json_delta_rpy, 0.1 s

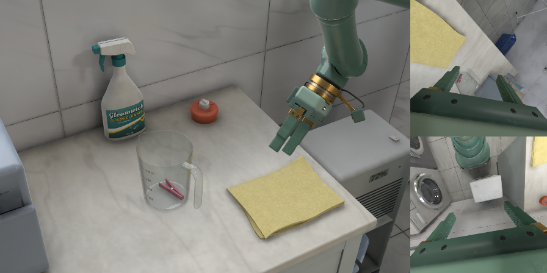R 377 6 1205, -1 0 -100, 0 100 0, 110. L 224 535 997, -9 67 -73, -37 66 65, 84. Camera -478 1116 1750, 67 -39 -63, -49 -87 1

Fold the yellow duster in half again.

{"right": {"position": {"x": 0.0, "y": -0.1, "z": 0.0}}, "left": {"position": {"x": -12.1, "y": 1.5, "z": -6.2}, "rotation": {"roll": -0.9, "pitch": 0.5, "yaw": 1.8}}}
